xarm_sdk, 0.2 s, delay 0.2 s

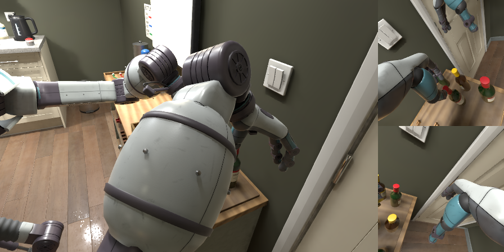R 852 -172 1069, 0 0 -100, 100 0 0, 119, tips 21 -13 152, 30 130 154, 6 130 155. L 769 22 1006, 5 -2 -100, -94 33 -5, 33, tips 21 -31 153, 30 -85 155, 5 -85 154. Base. Camera 637 -504 1397, 16 83 -54, 99 -17 4
right.set_servo_cartesian([852.2, -172.1, 1068.7, 179.9, 0.0, 90.0])
right.set_gripper_position(850)
right.move_thumb(21.3, -13.5, 151.9)
right.move_index(30.0, 129.6, 153.6)
right.move_middle(5.7, 130.2, 154.5)
left.set_servo_cartesian([768.8, 22.5, 1006.0, -177.0, 0.1, -109.5])
left.set_gripper_position(239)
left.move_thumb(21.5, -31.2, 152.8)
left.move_index(30.1, -85.2, 154.5)
left.move_middle(5.4, -84.9, 154.1)
base.move(0.0, 0.0, 0.0)

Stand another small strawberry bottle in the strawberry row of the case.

right.set_servo_cartesian([852.0, -172.0, 1068.9, 179.9, 0.0, 90.0])
left.set_servo_cartesian([770.5, 22.7, 977.0, -176.9, 0.1, -109.5])
left.set_gripper_position(230)
left.move_thumb(21.7, -31.6, 152.9)
left.move_index(30.1, -84.4, 154.5)
left.move_middle(5.5, -84.2, 154.0)
base.move(0.1, 0.0, 0.0)
